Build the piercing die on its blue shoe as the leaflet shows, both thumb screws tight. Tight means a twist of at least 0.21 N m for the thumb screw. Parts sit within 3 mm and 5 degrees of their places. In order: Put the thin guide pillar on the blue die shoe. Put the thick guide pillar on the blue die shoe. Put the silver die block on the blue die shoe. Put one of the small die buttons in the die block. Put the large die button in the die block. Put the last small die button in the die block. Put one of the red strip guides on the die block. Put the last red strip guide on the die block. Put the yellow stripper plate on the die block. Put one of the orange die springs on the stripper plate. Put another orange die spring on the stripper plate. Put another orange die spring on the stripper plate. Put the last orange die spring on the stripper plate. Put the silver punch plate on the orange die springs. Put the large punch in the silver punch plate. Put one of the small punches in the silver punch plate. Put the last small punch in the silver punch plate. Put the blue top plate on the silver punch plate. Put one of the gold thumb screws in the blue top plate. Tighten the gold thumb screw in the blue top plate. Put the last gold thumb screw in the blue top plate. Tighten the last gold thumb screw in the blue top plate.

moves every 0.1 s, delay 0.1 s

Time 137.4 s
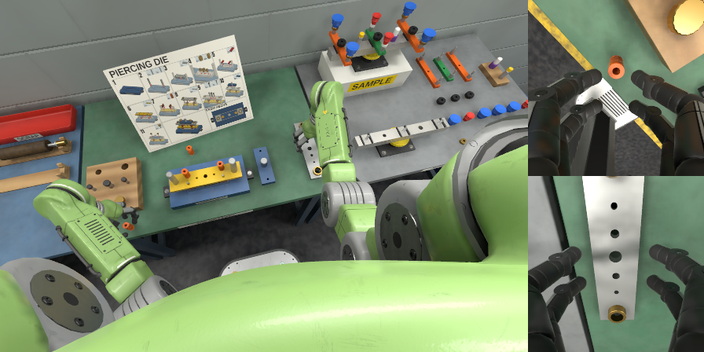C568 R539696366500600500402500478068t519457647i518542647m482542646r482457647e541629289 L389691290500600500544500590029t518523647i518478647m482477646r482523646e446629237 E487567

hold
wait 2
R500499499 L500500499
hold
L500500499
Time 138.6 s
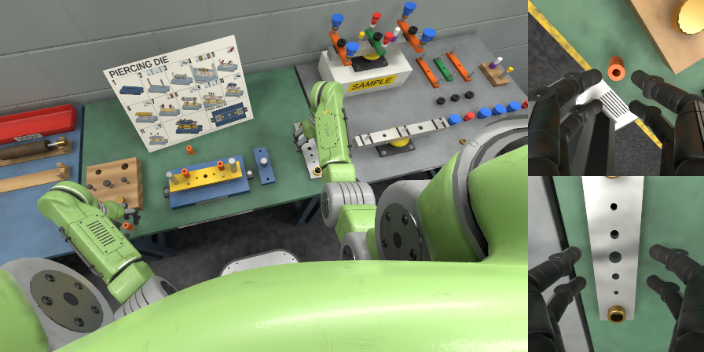C568 R539696366500600500402500478068t519457647i518542647m482542646r482457647e541629289 L389694289500600500544500590029t518523647i518478647m482477646r482523646e446630237 E487567

L500512500t500495500i500505500m500504500r500492500
L500506499t500495500i500505500m500504500r500496500
Lt500495500i500505500m500504500r500496500
Lt500495500i500505500m500504500r500496500
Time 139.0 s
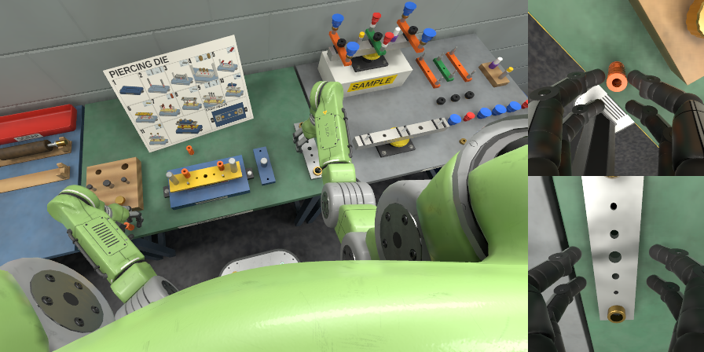C568 R539696366500600500402500478068t519457647i518542647m482542646r482457647e541629289 L389699289500600500544500590019t518518647i518482647m482481646r482518646e446631237 E487567

Lm500504500
Lt500499499i500502499m500501500r500499500
Lt500496498i500507497m500504498r500496498
Lt500495498i500508497m500505498r500495498
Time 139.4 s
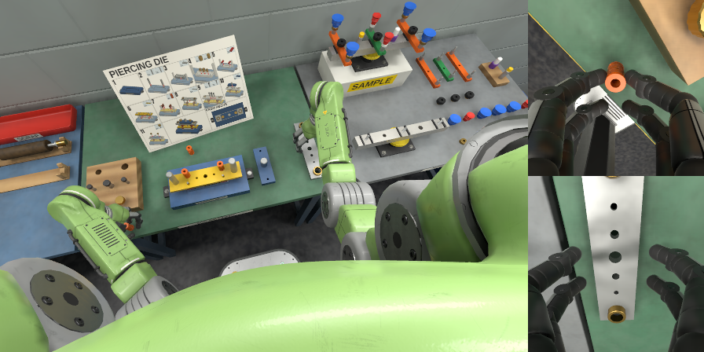C568 R539696366500600500402500478068t519457647i518542647m482542646r482457647e541629289 L389699290500600500544500590016t518516647i518484647m482484646r482515646e446631237 E487567

Lt500494498
hold
hold
hold
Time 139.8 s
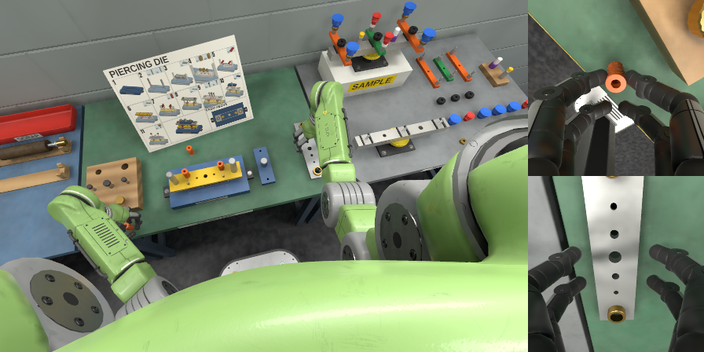C568 R539696366500600500402500478068t519457647i518542647m482542646r482457647e541629289 L389699289500600500544500590015t518515647i518484647m482489644r482510645e446631237 E487567

L500497499
L501495500500501500500
L503489504
L506483509500502500500
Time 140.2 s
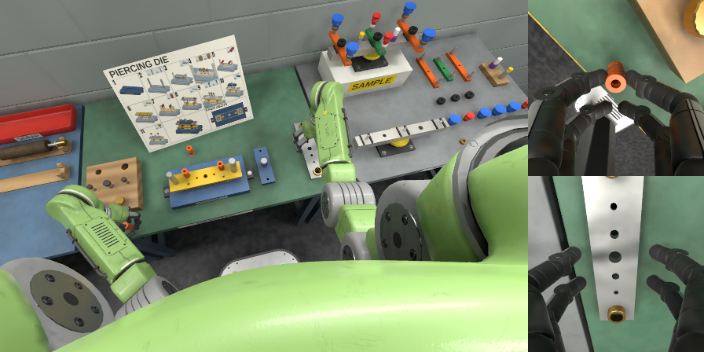C568 R539696366500600500402500478068t519457647i518542647m482542646r482457647e541629289 L390697290500600500544500590015t518515647i518484647m482489644r482510645e446630237 E487567

L510476516500503500500
L514471522500504500500
L518469528500505500500
L522469532500507500500
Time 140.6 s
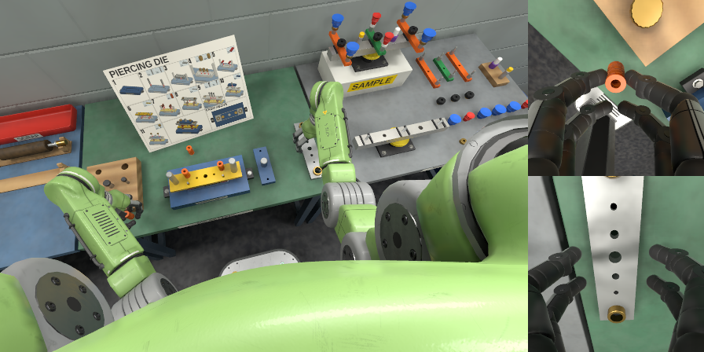C568 R539696366500600500402500478068t519457647i518542647m482542646r482457647e541629289 L395686300499600500550500587015t518515647i518484647m482489644r482510645e444628240 E487567

L525469534500507499500
L527470532500507499500
L529470529500507499500
R500499499 L532470526501507499500
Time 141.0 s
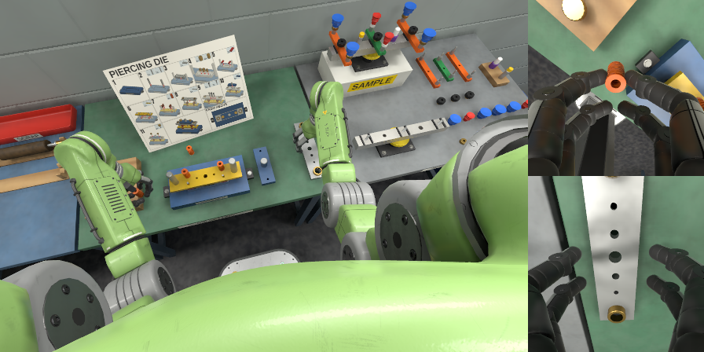C568 R539697366500600500402500478068t519457647i518542647m482542646r482457647e541629289 L407673314500600499559501581015t518515647i518484647m482489644r482510645e441623246 E487567

L537473521501508500500
L541477516500508500500
L543486510500507499500
L542496505500506499500
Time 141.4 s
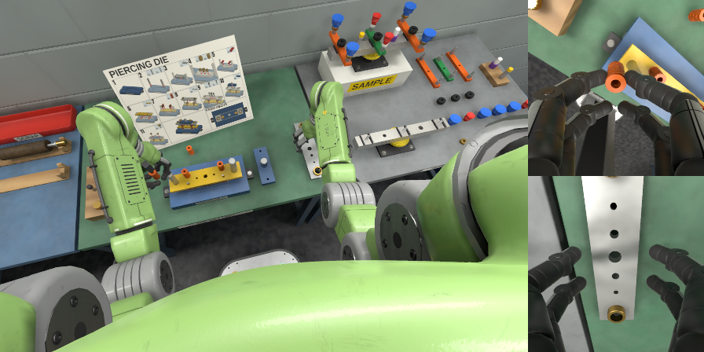C568 R539696366500600500402500478068t519457647i518542647m482542646r482457647e541629289 L424663321499600500567501574015t518515647i518484647m482489644r482510645e443620249 E487567

L535508500500505499500
L526518497500504499500
L517526497500503499500
L510529497
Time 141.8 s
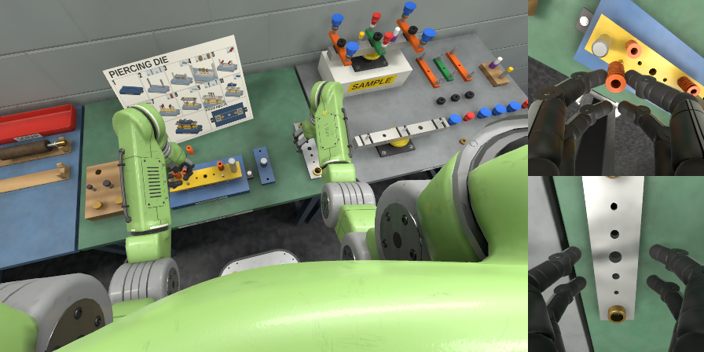C568 R539696366500600500402500478068t519457647i518542647m482542646r482457647e541629289 L436670321499600499572501570015t518515647i518484647m482489644r482510645e445623247 E487567

L504523498
L501516498
L500507499
hold
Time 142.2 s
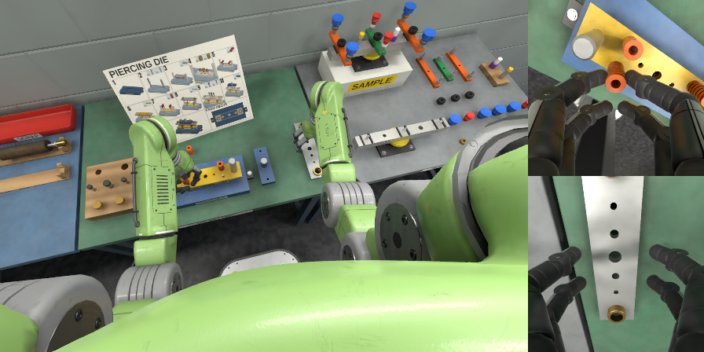C568 R539696366500600500402500478068t519457647i518542647m482542646r482457647e541629289 L437678321500600499572501569015t518515647i518484647m482489644r482510645e445626246 E487567

L500499499
hold
L500500499
L499501500499500499500
L499502501498500498500
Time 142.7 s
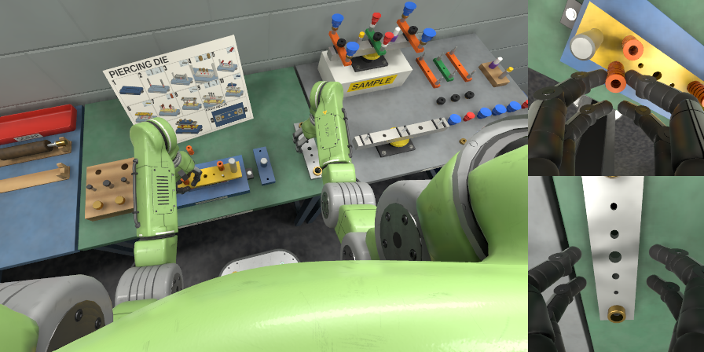C568 R539696366500600500402500478068t519457647i518542647m482542646r482457647e541629289 L437678321501600499572500569015t518515647i518484647m482489644r482510645e445627246 E487567

L499503500
L499503499
L500503499
L500503499
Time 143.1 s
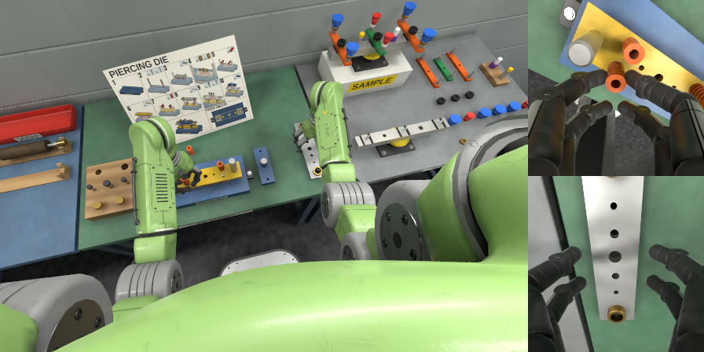C568 R539696366500600500402500478068t519457647i518542647m482542646r482457647e541629289 L437680321502600498572500569015t518515647i518484647m482489644r482510645e445627247 E487567

L500504499
L500503499
L500502499
hold
